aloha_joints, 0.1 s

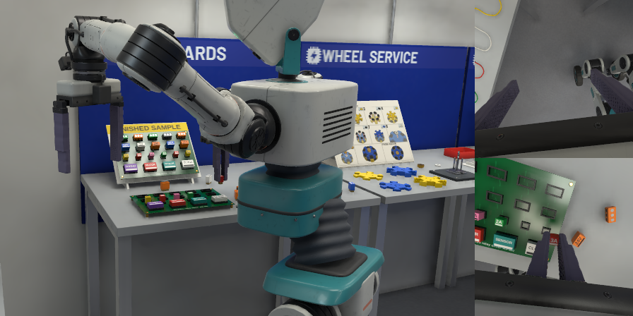R joints 102 56 -105 110 94 -83 78, 428 -262 82, -1 -1 -100, -42 -91 1, 15. L joints 13 118 7 118 124 -94 28, 309 391 269, 0 0 -100, 0 -100 0, 128. Torso joints 300. Base. Camera -524 1145 529, 52 -82 -22, -84 -54 3
[0.228, 2.061, 0.121, 2.052, 2.163, -1.648, 0.480, 1.00, 1.776, 0.974, -1.838, 1.928, 1.648, -1.454, 1.362, 0.12, 0.300, 0.000, 0.000, 0.000]

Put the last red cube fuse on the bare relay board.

[0.228, 2.063, 0.124, 2.049, 2.167, -1.651, 0.479, 1.00, 1.754, 0.844, -1.835, 1.860, 1.656, -1.420, 1.517, 0.00, 0.299, 0.000, 0.000, 0.000]
